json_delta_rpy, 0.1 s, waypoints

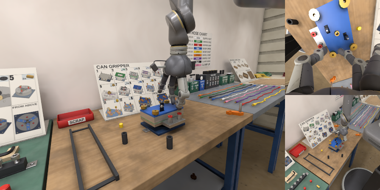R 395 143 99, 8 1 -100, 99 -6 8, 32, tips 0 -29 176, 30 125 157, 0 27 178, -30 122 160. Base. Camera -57 367 241, 96 -19 -22, -21 -98 -6

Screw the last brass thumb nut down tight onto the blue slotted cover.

{"arm": {"position": {"x": -0.4, "y": -0.1, "z": 3.2}, "thumb": {"thumb_x": 0.0, "thumb_y": -0.3, "thumb_z": 0.0}, "index": {"index_x": 0.0, "index_y": 0.4, "index_z": 0.2}, "middle": {"middle_x": 0.0, "middle_y": 0.5, "middle_z": -0.1}, "ring": {"ring_x": 0.0, "ring_y": 2.8, "ring_z": -2.7}}, "base": {"forward": -0.1, "left": 0.0, "turn_left": 0.0}}
